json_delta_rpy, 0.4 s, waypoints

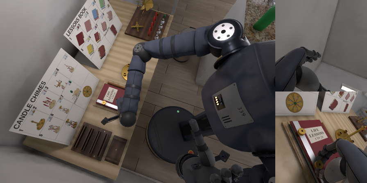R 462 -166 53, 0 1 -100, 5 -100 -1, 14, tips 13 32 123, 24 61 125, 6 60 124, -10 42 56, -22 41 51. L 319 83 620, 16 -70 70, -3 -71 -70, 96, tips 15 12 123, 21 -106 124, 4 -106 125, -13 -107 122, -28 -104 102. Camera 462 65 898, -12 -35 -93, -98 20 6

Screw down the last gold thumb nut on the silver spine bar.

{"right": {"position": {"x": 1.8, "y": -1.2, "z": 0.1}, "rotation": {"roll": -0.4, "pitch": 0.0, "yaw": 25.7}, "grip": 0.23, "thumb": {"thumb_x": 0.4, "thumb_y": -5.0, "thumb_z": 0.2}, "index": {"index_x": 0.1, "index_y": 4.4, "index_z": 0.2}, "middle": {"middle_x": -0.1, "middle_y": 3.9, "middle_z": 0.4}, "ring": {"ring_x": -0.5, "ring_y": -0.5, "ring_z": 0.5}, "little": {"little_x": 0.7, "little_y": -0.9, "little_z": 0.7}}, "left": {"position": {"x": 0.2, "y": -0.3, "z": 0.0}}}
